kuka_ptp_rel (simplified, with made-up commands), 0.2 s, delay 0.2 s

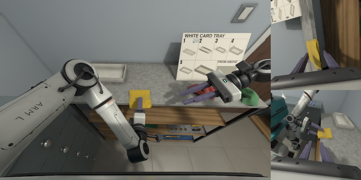R joints 109 78 -120 105 -36 61 -83, 406 -228 1009, 2 79 -61, 100 -3 -1, 36. L joints 86 -12 -137 112 -163 105 55, 445 -28 893, 94 -7 -34, -34 1 -94, 66. Torso joints 391. Base. Head 0 49. Camera 148 0 1357, 66 0 -75, 0 -100 0

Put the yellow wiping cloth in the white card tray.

L: PTP_REL {A1 0.84, A2 0.35, A3 0.64, A4 0.61, A5 0.36, A6 -0.12, A7 -0.37}
L: GRIP(56.0)
